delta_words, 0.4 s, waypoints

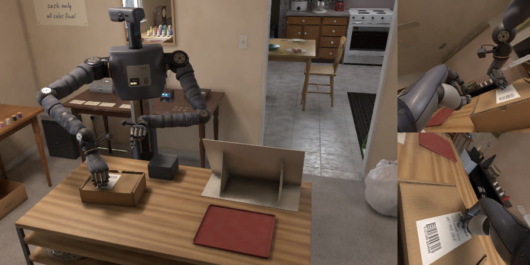R -428 859 1303, 6 100 -8, 57 -10 -82, 0, tips 14 61 117, 21 42 122, 5 46 122, -13 50 121, -27 53 110. L -329 771 1484, -10 56 -82, -6 82 57, 7, tips 15 -31 125, 15 -62 125, 6 -43 74, -10 -41 66, -21 -39 59. Base. Camera 945, -1 43 90, 100 3 0

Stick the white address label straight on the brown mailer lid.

R left 2 up 29 away 2 tipaway 0t504513492i498491496m500496499r500500500l500500500 L left 1 down 1 near 2 tipaway 0 open 1t500501499i500500501m500500500l500500499 B500500500
